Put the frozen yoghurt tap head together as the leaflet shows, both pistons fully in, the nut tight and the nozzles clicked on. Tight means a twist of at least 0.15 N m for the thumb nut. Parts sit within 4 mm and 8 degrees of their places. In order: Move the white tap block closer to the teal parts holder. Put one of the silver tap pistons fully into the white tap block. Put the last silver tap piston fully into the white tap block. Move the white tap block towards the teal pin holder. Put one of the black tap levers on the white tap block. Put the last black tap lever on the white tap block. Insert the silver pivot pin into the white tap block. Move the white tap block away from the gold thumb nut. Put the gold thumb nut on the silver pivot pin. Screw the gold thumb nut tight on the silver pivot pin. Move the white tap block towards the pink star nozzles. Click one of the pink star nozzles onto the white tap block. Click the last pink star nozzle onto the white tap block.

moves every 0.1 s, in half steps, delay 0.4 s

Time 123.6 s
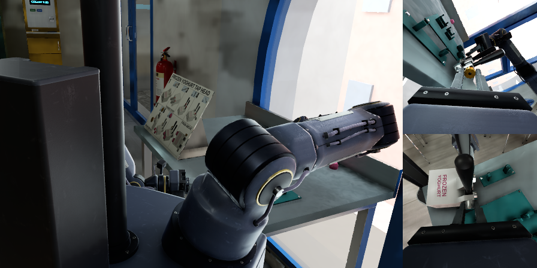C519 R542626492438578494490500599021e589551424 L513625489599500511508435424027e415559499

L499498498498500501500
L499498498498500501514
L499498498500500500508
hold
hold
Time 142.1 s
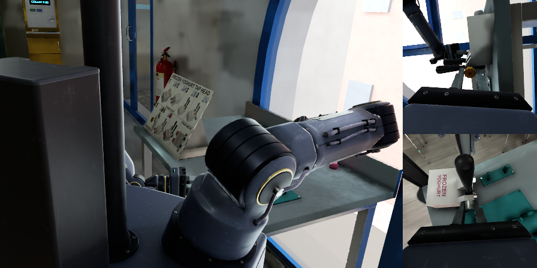C519 R543626492438579494490500599021e589551424 L513625490599499511495588548027e410562498

L499498498594498511500
L499498498579498509500
L500498500570500508500
L500498500566500506500
L500498500565500508500
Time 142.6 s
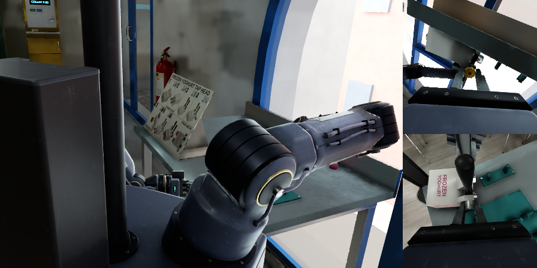C519 R543626492438579493489500599021e589551424 L513625490599500511489507599027e412561499

L500498500565498508500
L502498499565498508500
L502498499565500508500
L500498497566500506500
L500498497566500506500
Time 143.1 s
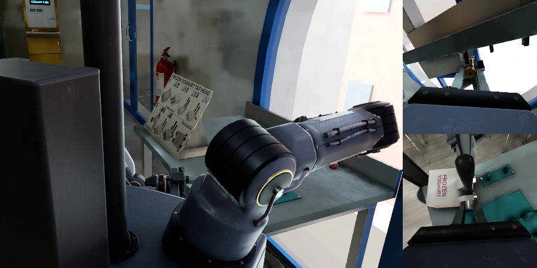C519 R543626492438579494490500599021e589551424 L513624490599500511491447584027e412561499

L500498497565500508500
L500498497565500508500
L499498498567500508500e510494502
R499498498500500500500 L499498498489500499500
hold
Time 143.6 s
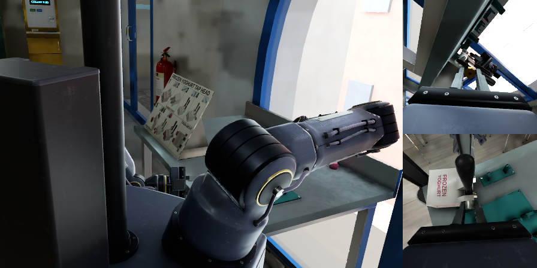C519 R543626492439579493490500599021e589551424 L513624490599500511495410544027e413561499

hold
hold
hold
L500498497514500501500
L500498497531500502500
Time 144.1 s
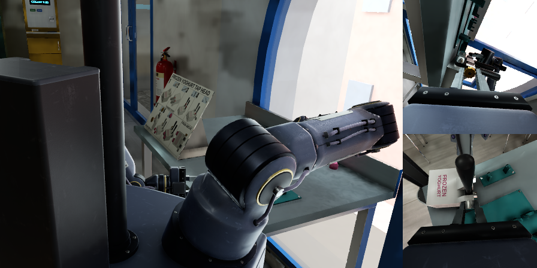C519 R543626492439579493490500599021e589551424 L513624489599500511497405531027e413560499

L500498497538500504500
L500498497538500504500
L500498497539500503500
L500498497537500503500
L499498498524500503500
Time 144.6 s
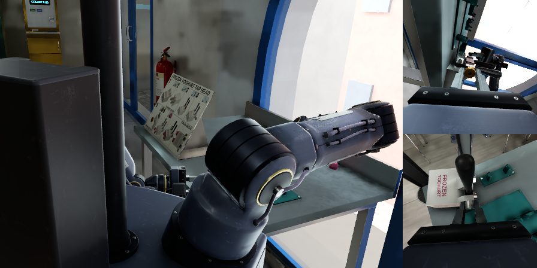C519 R543626492439579493490500599021e589551424 L513624489599500511499401511027e414560499

hold
hold
L500498500
hold
L500498500508500501500
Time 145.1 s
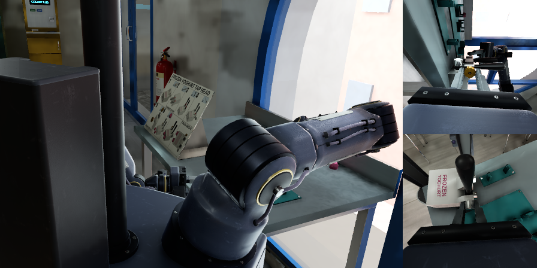C519 R543626492439579493490500599021e589551424 L514625489599500511501400491027e414560499

L499498498518500503500
L499498498525500502500
L499498498528500502500
L500498500528500502500
L499498498527500503500
L499498498521500503500
hold
